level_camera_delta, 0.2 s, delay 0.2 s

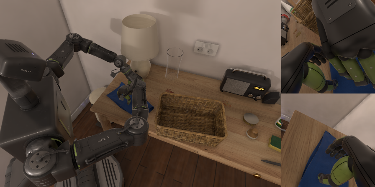R -121 806 692, -3 100 4, -73 -5 68, 52, tips 15 13 124, 21 80 125, 4 80 125, -13 81 122, -28 83 109. L -51 805 766, 4 100 -4, -85 6 53, 52, tips 15 -13 125, 21 -80 125, 4 -80 126, -12 -81 122, -28 -83 109. Camera 863, -2 73 68, 100 3 0

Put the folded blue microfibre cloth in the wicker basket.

R497517498500500500501t500499500i500500500l500500500 L498516497500504500501t500500500i500500500r500500500l500500500
